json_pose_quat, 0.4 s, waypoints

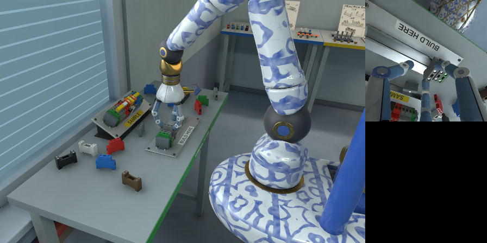R 405 -153 73, 0 0 -100, 12 99 0, 46, tips 0 -37 146, 26 13 148, -25 13 148. Base. Camera 185 648 551, 19 -85 -49, -97 -23 4
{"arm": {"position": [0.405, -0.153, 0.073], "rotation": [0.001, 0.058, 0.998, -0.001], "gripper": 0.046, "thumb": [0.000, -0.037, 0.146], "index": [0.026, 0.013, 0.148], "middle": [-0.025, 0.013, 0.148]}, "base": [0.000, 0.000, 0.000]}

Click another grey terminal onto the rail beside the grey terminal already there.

{"arm": {"position": [0.407, -0.147, 0.070], "rotation": [0.001, 0.050, 0.999, -0.001], "gripper": 0.032, "index": [0.020, 0.012, 0.147], "middle": [-0.019, 0.012, 0.146]}}
